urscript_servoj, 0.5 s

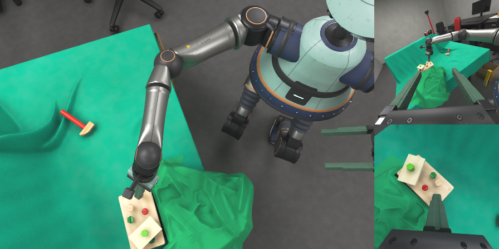R joints 93 40 -84 60 -104 75 29, 656 -336 175, 43 -6 -90, -14 -99 0, 0. L joints 70 46 -21 127 -81 73 -2, 362 70 420, 36 -87 -33, -93 -29 -24, 80. Torso joints 210. Camera 646 -168 1137, -26 -13 -96, -43 90 0
servoj([1.6284, 0.6903, -1.4708, 1.0474, -1.8116, 1.3166, 0.5109]) # right
rq_move(255) # right
servoj([1.2299, 0.7955, -0.3600, 2.2227, -1.4078, 1.2685, -0.0395]) # left
rq_move(0) # left
set_torso([0.210])

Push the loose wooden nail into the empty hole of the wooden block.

servoj([1.6719, 0.6466, -1.4676, 0.9806, -1.7877, 1.3967, 0.4749]) # right
servoj([1.2314, 0.7955, -0.3595, 2.2220, -1.4067, 1.2692, -0.0391]) # left
